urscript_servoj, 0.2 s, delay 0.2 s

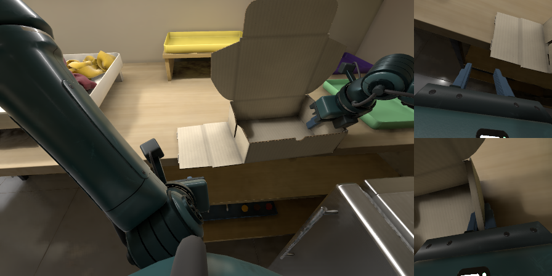R joints 96 74 -93 113 -105 68 -142, 502 -337 23, 49 4 -87, 8 -100 0, 9. L joints 128 -1 -121 140 -116 80 -30, 344 45 2, 73 7 -68, 10 -100 0, 50. Torso joints 255. Base. Head -4 42. Camera 113 -6 340, 74 -5 -67, -7 -100 0
servoj([1.6842, 1.2866, -1.6231, 1.9740, -1.8244, 1.1901, -2.4818]) # right
rq_move(234) # right
servoj([2.2424, -0.0254, -2.1075, 2.4401, -2.0217, 1.3962, -0.5246]) # left
rq_move(138) # left
set_torso([0.255])
set_base([0.000, 0.000, 0.0000])
set_head([-0.0706, 0.7317])

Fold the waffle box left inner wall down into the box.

servoj([1.6794, 1.2896, -1.6263, 1.9790, -1.8349, 1.1793, -2.4779]) # right
rq_move(245) # right
servoj([2.1836, -0.0367, -2.1970, 2.3915, -2.1161, 1.3686, -0.5186]) # left
